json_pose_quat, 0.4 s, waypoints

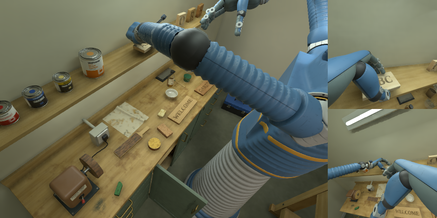R 513 -50 1658, -3 73 -68, 99 -5 -10, 154, tips 26 -17 196, 37 167 199, 7 168 200, -22 168 194. L 908 20 1445, 3 -65 -76, -100 4 -8, 76, tips 27 -21 198, 41 -117 199, 11 -131 200, -18 -69 90. Camera 254 860 2016, 32 -59 -74, -81 -58 12
{"right": {"position": [0.513, -0.050, 1.658], "rotation": [0.306, -0.679, -0.616, -0.257], "gripper": 0.154, "thumb": [0.026, -0.017, 0.196], "index": [0.037, 0.167, 0.199], "middle": [0.007, 0.168, 0.200], "ring": [-0.022, 0.168, 0.194]}, "left": {"position": [0.908, 0.020, 1.445], "rotation": [0.223, 0.640, -0.686, 0.265], "gripper": 0.076, "thumb": [0.027, -0.021, 0.198], "index": [0.041, -0.117, 0.199], "middle": [0.011, -0.131, 0.200], "ring": [-0.018, -0.069, 0.090]}}

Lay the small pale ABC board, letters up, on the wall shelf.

{"right": {"position": [0.513, -0.052, 1.658], "rotation": [0.306, -0.678, -0.616, -0.257]}, "left": {"position": [0.931, 0.007, 1.425], "rotation": [0.220, 0.640, -0.679, 0.285], "gripper": 0.062, "thumb": [0.027, -0.034, 0.197], "middle": [0.011, -0.118, 0.198], "ring": [-0.018, -0.069, 0.089]}}
